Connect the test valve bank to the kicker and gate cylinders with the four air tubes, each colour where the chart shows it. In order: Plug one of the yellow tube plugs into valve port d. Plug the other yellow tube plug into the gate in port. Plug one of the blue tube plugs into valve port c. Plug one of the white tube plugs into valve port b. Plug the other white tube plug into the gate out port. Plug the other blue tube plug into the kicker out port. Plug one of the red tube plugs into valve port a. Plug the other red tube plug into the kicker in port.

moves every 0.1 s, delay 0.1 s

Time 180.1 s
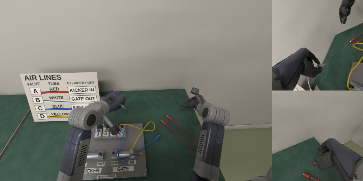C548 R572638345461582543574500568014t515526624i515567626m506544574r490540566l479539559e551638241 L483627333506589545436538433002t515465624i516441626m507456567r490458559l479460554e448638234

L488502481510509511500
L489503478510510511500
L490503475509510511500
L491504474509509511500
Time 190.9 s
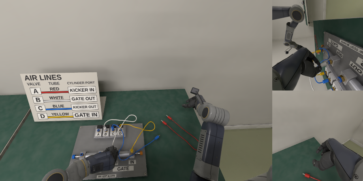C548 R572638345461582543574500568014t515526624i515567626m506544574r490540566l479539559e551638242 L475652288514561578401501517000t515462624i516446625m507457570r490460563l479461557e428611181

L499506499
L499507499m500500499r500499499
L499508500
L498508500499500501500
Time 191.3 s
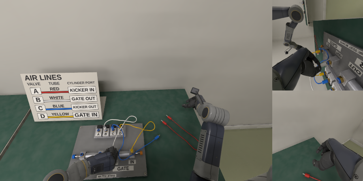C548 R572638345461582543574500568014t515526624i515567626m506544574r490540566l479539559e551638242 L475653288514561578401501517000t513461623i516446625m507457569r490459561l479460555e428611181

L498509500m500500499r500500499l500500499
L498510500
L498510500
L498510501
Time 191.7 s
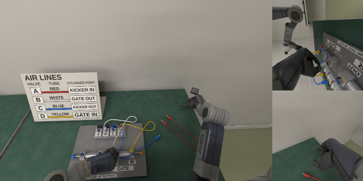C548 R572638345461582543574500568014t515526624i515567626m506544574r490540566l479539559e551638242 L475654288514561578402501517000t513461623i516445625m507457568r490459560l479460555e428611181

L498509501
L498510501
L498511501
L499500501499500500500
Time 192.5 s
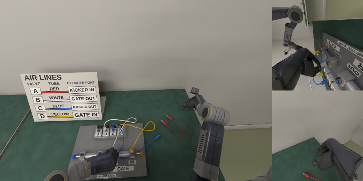C548 R572638345461582543574500568014t515526624i515567626m506544574r490540566l479539559e551638242 L475654288514561578402500517000t514461623i516445625m507457568r490459560l479460554e428611181

hold
L498503501
L498505501t501500500i500501500m500500502r500500502l500500502
L498507501499499501500t501506500i499495500m500501503r500502503l501501503
L498510500t501508501i499492500m500501504r500502504l501502503
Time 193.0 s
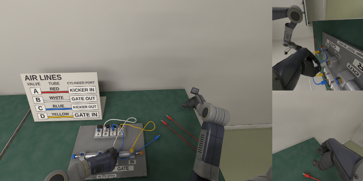C548 R572638345461582543574500568014t515526624i515567626m506544574r490540566l479539559e551638242 L475654288514561578401500517000t513462623i516444625m507457570r490459562l479460556e428611181

L499511500t502508501i499492500r500501503l500501503
L500507501t502505501i500496500m499500502l500500502
Lt501501500m499499502r500499501
Li500500501r500499501
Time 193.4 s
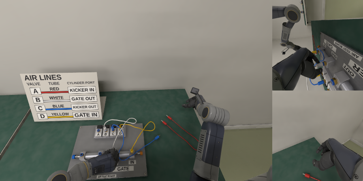C548 R572638345461582543574500568014t515526624i515567626m506544574r490540566l479539559e551638241 L475658288513562577401500517008t515470624i516436625m506457573r490460565l479461559e428612181

Li500501500
hold
hold
Lt500498500i500503500
Lt499496500i500504500
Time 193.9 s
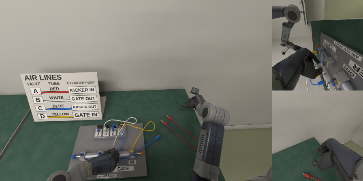C548 R572638345461582543574500568014t515526624i515567626m506544574r490540566l479539559e551638242 L475658288513562578401500517007t516469624i516437625m506457574r490460566l479461559e428612181

Li500504500
Lt500496500i499500500
Lt500496500i500499500
Lt500498499i500504499
Lt501494498i502511497m500500498r500500498l500500499
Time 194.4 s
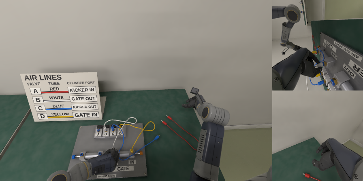C548 R572638345461582543574500568014t515526624i515567626m506544574r490540566l479539559e551638242 L475658288513562578401500517002t515465624i515438626m506456574r490460566l479461559e428612181

Lt501489496i502516495m500500497r500500497l500500497
Lt501488496i503516495m500500497l501500497
Lt501487496m500500497r500500497
Lm500500497r500500497l501499498
Lm500500497l500500498
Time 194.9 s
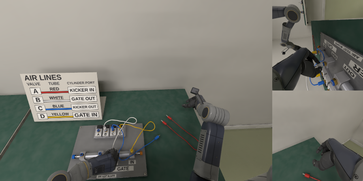C548 R572638345461582543574500568014t515526624i515567626m506544574r490540566l479539559e551638242 L475657288513562578401500517001t515465624i516441626m506456570r490460562l479461556e428612181

Lm500500497r500500497l500500498
Lm500500497l500500498
hold
Lm500500497r500499498l500499498
L499499499
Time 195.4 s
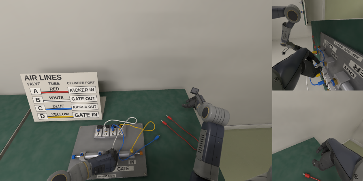C548 R572638345461582543574500568014t515526624i515567626m506544574r490540566l479539559e551638242 L475657288513562578401500517001t515465624i516441626m506456566r490460558l479460553e428612181

L499498499
L499498500m500499498r499499499l500499499
L499497500
hold
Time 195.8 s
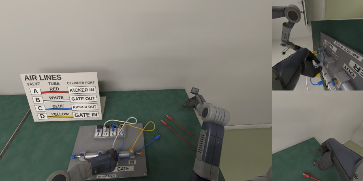C548 R572638345461582543574500568014t515526624i515567626m506544574r490540566l479539559e551638242 L475657288513562577401500517001t516464624i517441626m506455563r490458557l478459551e428612181

Lr500499499l500499500
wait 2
L500499499t500493498i501508497
L500500499t500499500i500501500
L500500498t500501500i500499500
L499499496t500503500i500498500
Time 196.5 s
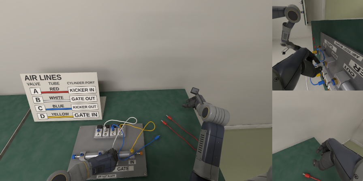C548 R572638345461582543574500568014t515526624i515567626m506544574r490540566l479539559e551638242 L475657288513562578401500517003t516465624i517439626m506455563r490458556l478458551e428611181

L498496490t500504500i500497500
L497492483t500506500i500494500m500500502r500501502l500501501
L498490484500500499500t499505500i499495500m500501505r500501504l501502505
L500489488499498498500t499504500i499497499m500503506l500501504
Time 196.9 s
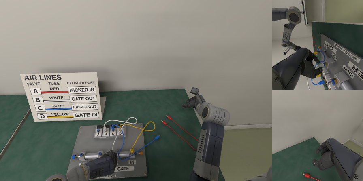C548 R572638345461582543574500568014t515526624i515567626m506544574r490540566l479539559e551638241 L474655283513562577401500516010t516470624i517435626m506455564r490458557l478459552e428605176

L500486493498496496500m500502505r500501506l501502504
L500484496497494494500m500502504l501502503
L500483498496493493500i499500500m500500502r500501505l501501503
L500481498496493493500m500500502r500500502
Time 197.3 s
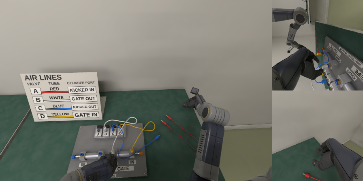C548 R572638345461582543574500568014t515526624i515567626m506544574r490540566l479539559e551638242 L474649280512564576401507509012t515473624i516433625m506458570r490460564l479462557e430601173

L500479498496493494500m500500502r500500502l500500501
L500479499497493494500m500500502l500500501
L500487499498496496500m500499502
hold
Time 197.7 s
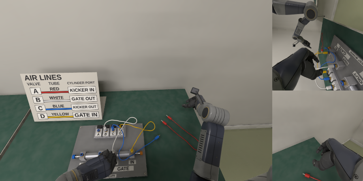C548 R572638345461582543574500568014t515526624i515567626m506544574r490540566l479539559e551638242 L474640280510567574401517499013t515473624i515432625m506458572r490460566l479461559e432597170

L500499500
Lm500499501
Lm500499501
hold
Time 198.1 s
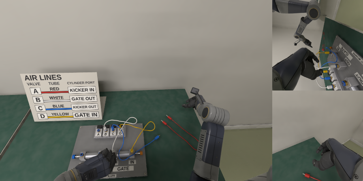C548 R572638345461582543574500568014t515526624i515567626m506544574r490540566l479539559e551638242 L474640280511567573402517499013t515473624i515432625m506457574r490460566l479461559e432598170

R500500501 L500500501 B499500500
R500500503 L500500503 B497500500
R500499504 L500500504 B495500500
R500499505 L500500505 B493500500
R499499507 L499500507 B491500500
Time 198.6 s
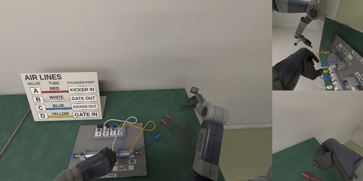C548 R572639347461582542574500568014t515526624i515567626m506544574r490540566l479539559e550638243 L474640282511567573402517499013t515473624i515433625m506457574r490460566l479461559e432601171

R499499509 L499499509 B489500500
R500499511 L499499511 B487500500
R500499513 L500500513 B486500500
R499499513 L500500513 B486500500
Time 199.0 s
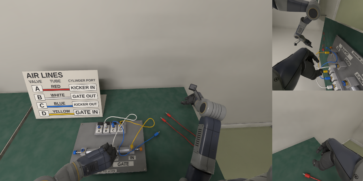C548 R572639352461582542574500568014t515526624i515567626m506544574r490540566l479539559e549637248 L473640287511567573402517499013t515473624i515433625m506457574r490460566l479461559e432608176

R499499514 L499499514 B485500500
R499499515 L499499514 B484500500
R499499514 L499500514 B484500500
R499499513 L499500514 B485500500
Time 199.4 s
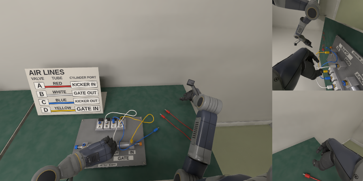C548 R572638359461582542574500568014t515526624i515567626m506544574r490540566l479539559e548636254 L473640293511567573402517499013t515473624i515433625m506457574r490460566l479461559e432616183

R500500514 L499499514 B485500500
R500500514 L500499514 B486500500
R499499512 L500500512 B487500500
R499499510 L500500511 B488500500
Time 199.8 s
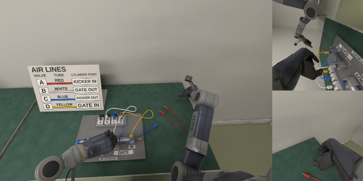C548 R571639365461582542573500568014t515526624i515567626m506544574r490540566l479539559e547634260 L473640300511567573402517499013t515473624i515433625m506457574r490460566l479461559e433622190

R500499509 L499500509 B489500500
R500499507 L499499507 B491500500
R500499506 L500499505 B493500500
R500500504 L500499504 B495500500
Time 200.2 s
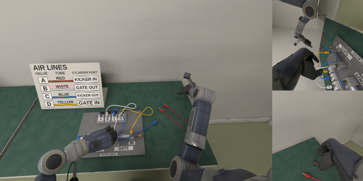C548 R571638369461582542574500568014t515526624i515567626m506544574r490540566l479539559e546633264 L473640304511567573402517499013t515473624i515433625m506457574r490460566l479461559e434625195

R500500502 L500500502
hold
hold
hold
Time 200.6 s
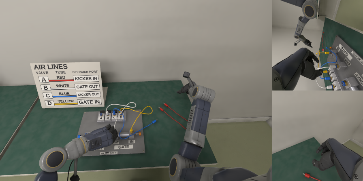C548 R571639370461582543574500568014t515526624i515567626m506544574r490540566l479539559e546633265 L473640305511567573402517499013t515473624i515433625m506457574r490460566l479461559e435626196

hold
hold
Le491498501
Le480495501
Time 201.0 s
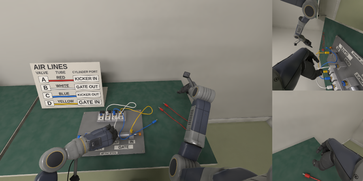C548 R571639370461582543574500568014t515526624i515567626m506544574r490540566l479539559e546633265 L473640305511567573402517499013t515473624i515433625m506457574r490460566l479461559e433625196

Le474493502
Le472492503
Le471490504
Le470489505
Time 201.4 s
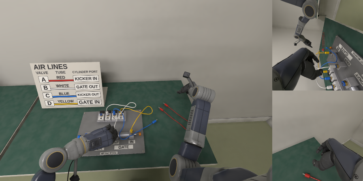C548 R571639370461582543574500568014t515526624i515567626m506544574r490540566l479539559e546633264 L473640305511567573402517499013t515473624i515433625m506457574r490460566l479461559e421622197

Le469487507
Le469486509
Le470485510
L500500499e471484512
